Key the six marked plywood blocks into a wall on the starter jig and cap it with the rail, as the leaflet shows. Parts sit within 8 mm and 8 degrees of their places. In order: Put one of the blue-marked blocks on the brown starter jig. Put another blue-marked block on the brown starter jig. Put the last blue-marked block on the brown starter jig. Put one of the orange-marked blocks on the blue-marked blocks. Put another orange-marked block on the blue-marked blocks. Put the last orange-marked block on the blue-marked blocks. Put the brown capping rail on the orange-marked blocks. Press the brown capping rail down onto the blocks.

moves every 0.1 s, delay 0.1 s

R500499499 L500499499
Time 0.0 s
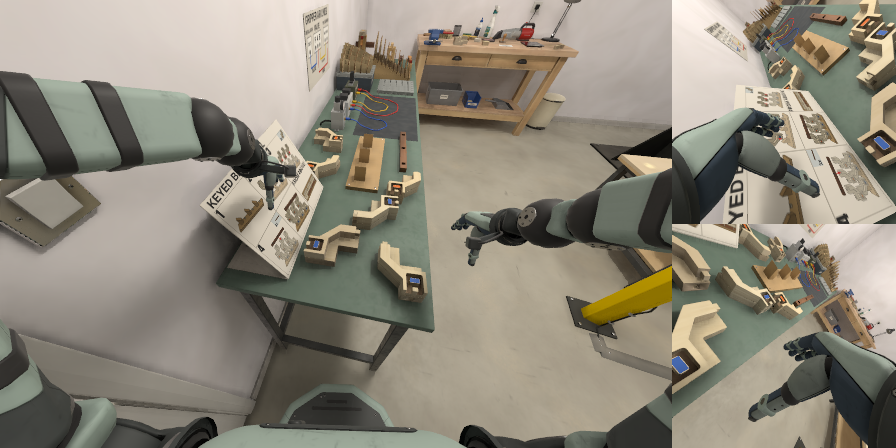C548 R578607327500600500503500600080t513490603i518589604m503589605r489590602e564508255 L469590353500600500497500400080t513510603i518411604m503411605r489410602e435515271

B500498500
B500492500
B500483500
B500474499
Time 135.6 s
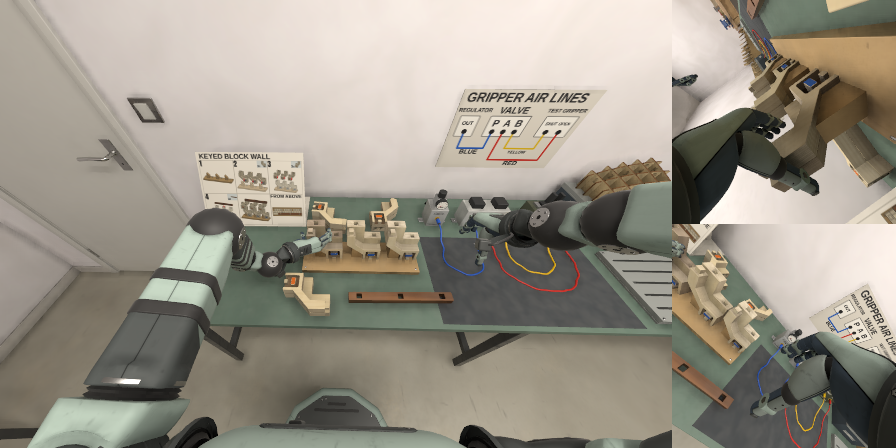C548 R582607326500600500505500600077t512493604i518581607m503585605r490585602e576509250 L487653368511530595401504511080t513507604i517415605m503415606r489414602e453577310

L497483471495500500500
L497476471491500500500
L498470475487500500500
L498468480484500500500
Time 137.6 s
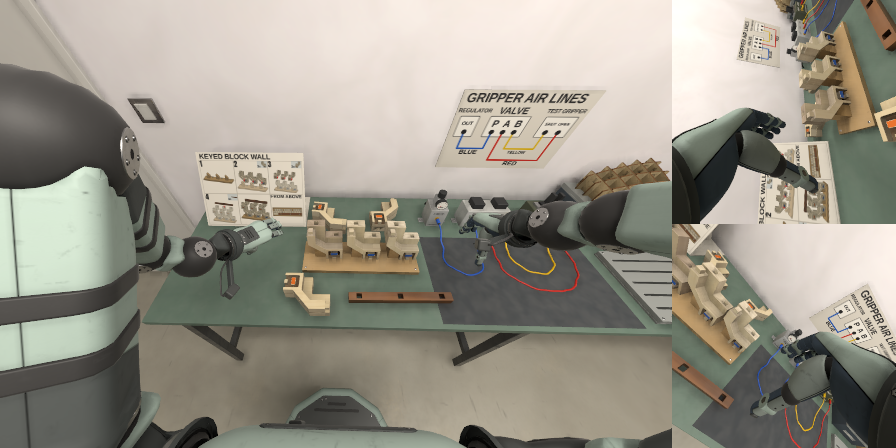C548 R582607326500600500505500600077t512493604i518581607m503585605r490585602e576509251 L456619338488587548423523440079t513507604i517415605m503415606r489414602e455522284

L480489492493486494500
L481489490493486494500
L480490490493486495500
L479490491492486495500e510494488
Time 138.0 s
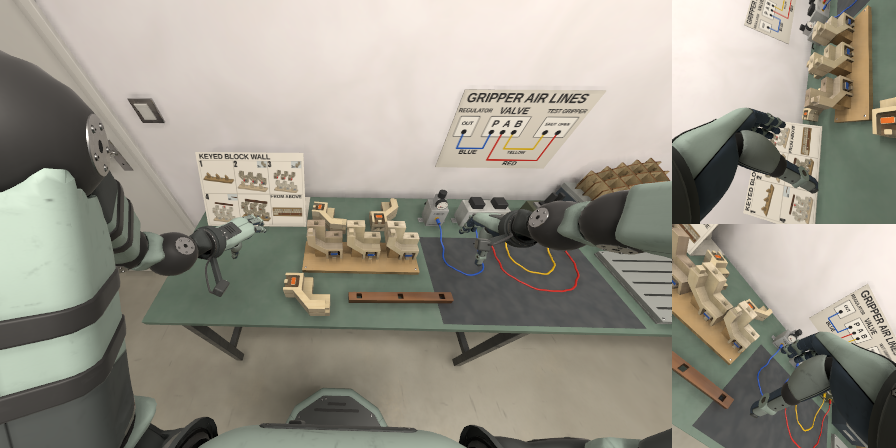C548 R582607326500600500505500600077t512493604i518581607m503585605r490585602e576509251 L448615334486592536440521423079t513507604i517415605m503415606r489414602e457518278

L479489491492486494500
L479489491493486494500
L479489491493486494500
L478490491492486494500
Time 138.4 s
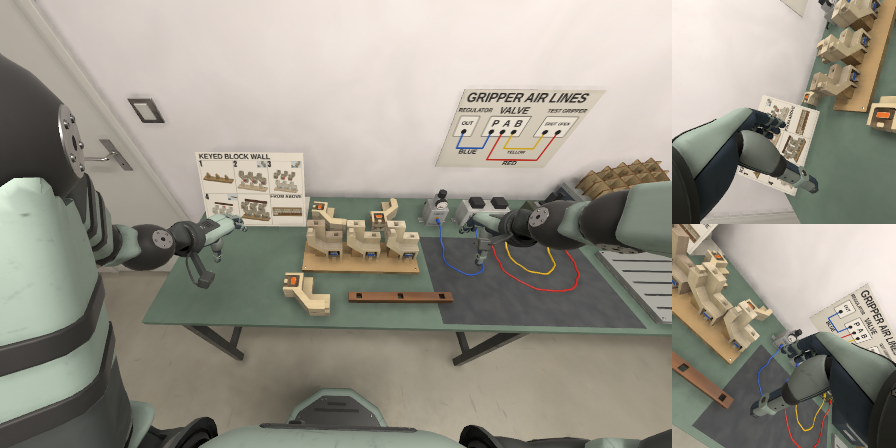C548 R582607326500600500505500600077t512493604i518581607m503585605r490585602e576509251 L439610331489597523459516410079t513507604i517415605m503415606r489414602e459514272

L478490492493486495500
L477491492493486495500
L479490492493486494500
L480490492493486494500
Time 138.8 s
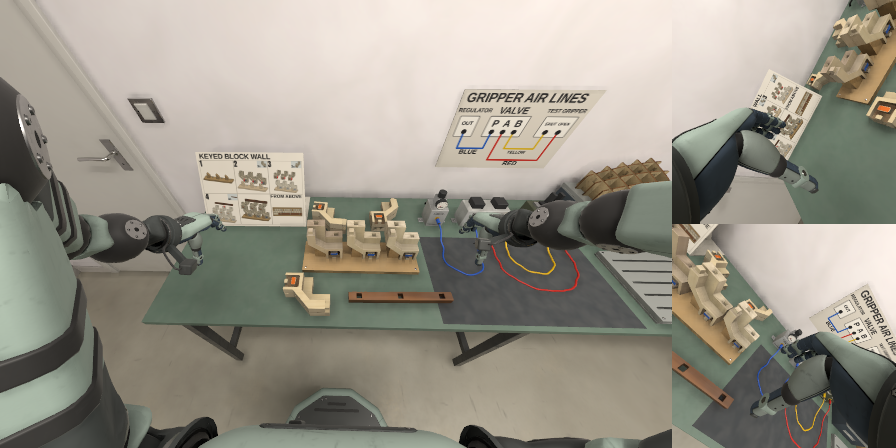C548 R582607326500600500505500600077t512493604i518581607m503585605r490585602e576509251 L430606327494599510479509403079t513507604i517415605m503415606r489414602e459513269

L482491493493487495500
L485493493494490496500
L489495495496493497500
L493497496498495498500
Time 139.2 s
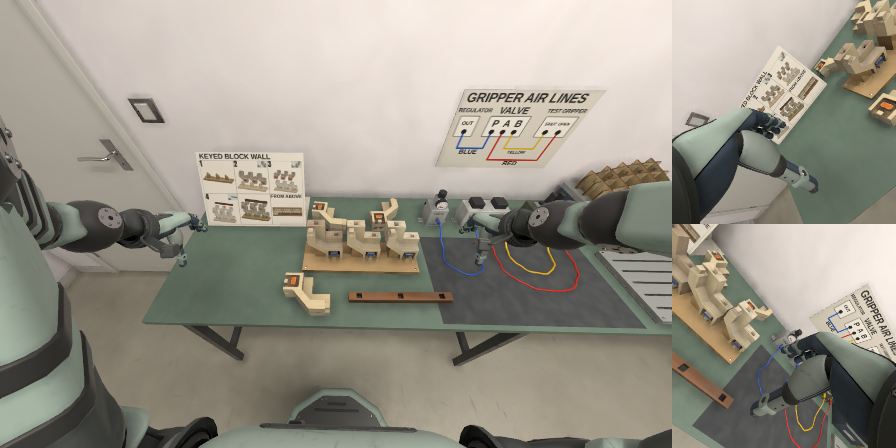C548 R582607326500600500505500600077t512493604i518581607m503585605r490585602e576509251 L424603325499600501495501400079t513507604i517415605m503415606r489414602e459512267

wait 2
L500499499
hold
B500500501
B501498509
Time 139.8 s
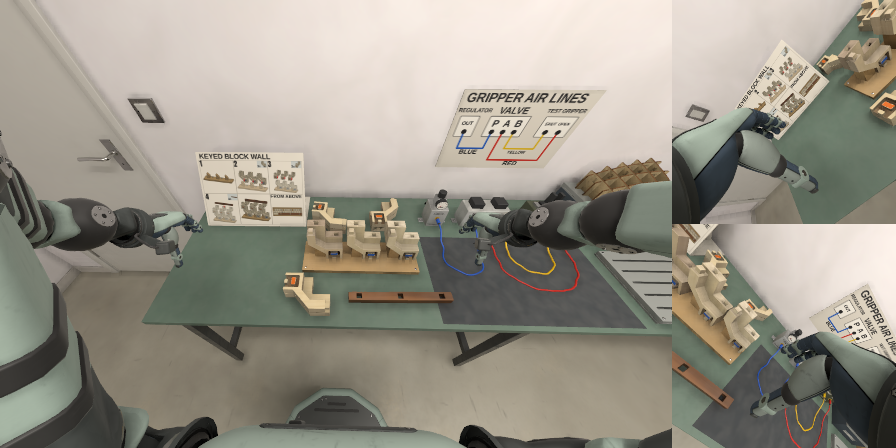C548 R582607326500600500505500600077t512493604i518581607m503585605r490585602e576509251 L423603324500600500497500400079t513507604i517415605m503415606r489414602e458511267

B503496524
B506493541
B508491554
B510490563
